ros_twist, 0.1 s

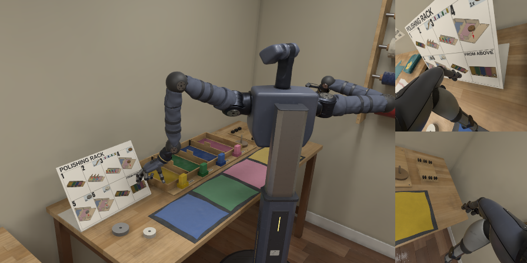R 420 -321 358, 0 0 -100, 100 0 0, 96, tips 15 -12 123, 21 106 124, 4 106 125, -13 107 122, -28 104 102. L -29 613 127, 1 0 -100, 1 -100 0, 96, tips 15 12 123, 23 -105 125, 6 -106 126, -10 -41 66, -22 -40 59. Base. Camera -1539 505 1009, 92 -7 -38, -6 -100 4

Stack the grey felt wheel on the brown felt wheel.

right_twist: {linear: {x: 0.000, y: 0.000, z: 0.000}, angular: {x: 0.00, y: 0.00, z: 0.00}}
right_gripper: {position: 0.096}
right_thumb: {thumb_x: 0.000, thumb_y: 0.000, thumb_z: 0.000}
right_index: {index_x: 0.000, index_y: 0.000, index_z: 0.000}
right_middle: {middle_x: 0.000, middle_y: 0.000, middle_z: 0.000}
right_ring: {ring_x: 0.000, ring_y: 0.000, ring_z: 0.000}
right_little: {little_x: 0.000, little_y: 0.000, little_z: 0.000}
left_twist: {linear: {x: -0.202, y: 0.095, z: -0.029}, angular: {x: -0.02, y: -0.02, z: 0.35}}
left_gripper: {position: 0.096}
left_thumb: {thumb_x: 0.000, thumb_y: 0.000, thumb_z: 0.000}
left_index: {index_x: 0.000, index_y: 0.000, index_z: 0.000}
left_middle: {middle_x: 0.000, middle_y: 0.000, middle_z: 0.000}
left_ring: {ring_x: 0.000, ring_y: 0.000, ring_z: 0.000}
left_little: {little_x: 0.000, little_y: 0.000, little_z: 0.000}
cmd_vel: {linear: {x: 0.000, y: 0.000}, angular: {z: 0.00}}
